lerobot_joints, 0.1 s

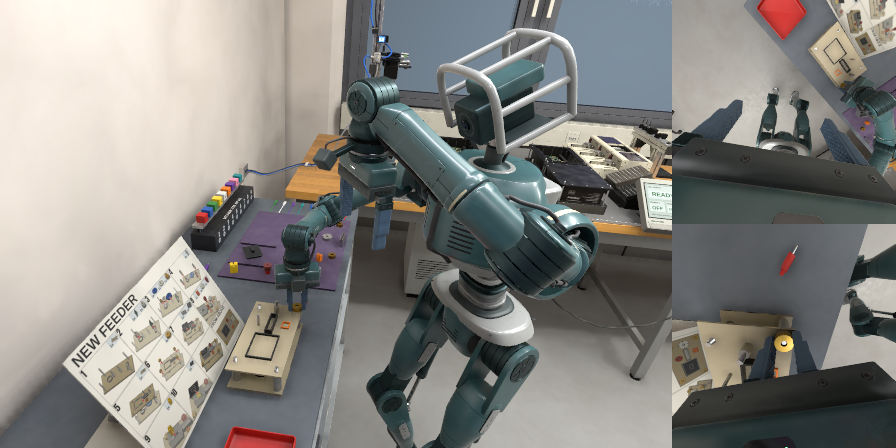R joints 41 38 -50 110 -124 105 158, 413 -179 84, 0 0 -100, -97 24 0, 24. L joints 118 27 -76 88 -63 116 -109, 403 105 476, 0 0 -100, 0 -100 0, 110. Torso joints 451. Base. Camera 721 656 824, -39 -79 -48, -91 41 5
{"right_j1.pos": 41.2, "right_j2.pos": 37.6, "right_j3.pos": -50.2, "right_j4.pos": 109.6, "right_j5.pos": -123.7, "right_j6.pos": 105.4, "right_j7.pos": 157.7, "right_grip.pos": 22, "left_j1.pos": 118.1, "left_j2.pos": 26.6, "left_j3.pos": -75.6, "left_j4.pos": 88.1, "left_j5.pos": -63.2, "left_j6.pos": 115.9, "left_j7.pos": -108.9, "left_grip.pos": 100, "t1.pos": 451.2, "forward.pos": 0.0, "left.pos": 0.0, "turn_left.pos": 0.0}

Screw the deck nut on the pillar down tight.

{"right_j1.pos": 41.0, "right_j2.pos": 37.4, "right_j3.pos": -49.8, "right_j4.pos": 109.6, "right_j5.pos": -123.9, "right_j6.pos": 105.6, "right_j7.pos": 159.6, "right_grip.pos": 17, "left_j1.pos": 118.1, "left_j2.pos": 26.6, "left_j3.pos": -75.7, "left_j4.pos": 88.1, "left_j5.pos": -63.2, "left_j6.pos": 115.9, "left_j7.pos": -108.9, "left_grip.pos": 100, "t1.pos": 451.3, "forward.pos": 0.0, "left.pos": 0.1, "turn_left.pos": 0.0}
